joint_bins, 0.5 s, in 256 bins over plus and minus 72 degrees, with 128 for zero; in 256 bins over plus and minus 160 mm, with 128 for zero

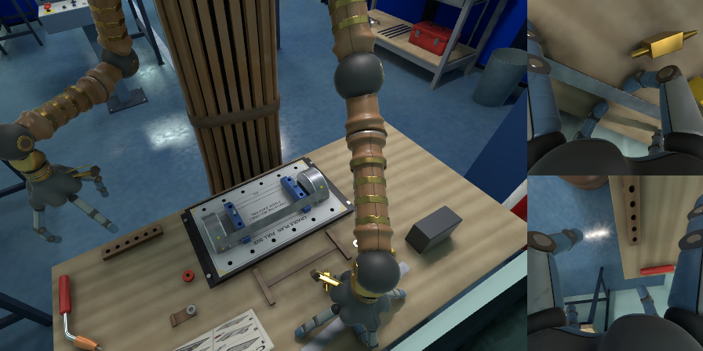R joints -20 -26 52 116 21 -98 15, 300 -521 150, 0 0 -100, 76 -64 0, 149, tips 0 -84 179, 144 0 159, 0 85 179, -146 0 158. L joints 9 33 -41 42 23 -69 22, 714 154 0, 0 0 -100, -100 -7 0, 43, tips 0 31 162, 144 0 159, 0 -31 162, -146 0 157. Torso joints 694. Base. Camera 885 -69 813, -65 11 -75, 23 97 -6

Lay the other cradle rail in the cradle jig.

128 128 128 128 128 128 128 195 128 128 128 128 128 128 128 128 128 128 128 128 128 128 128 127 128 129 128 40 128 122 128 128 128 128 128 133 128 128 128 128 128 128 128 128
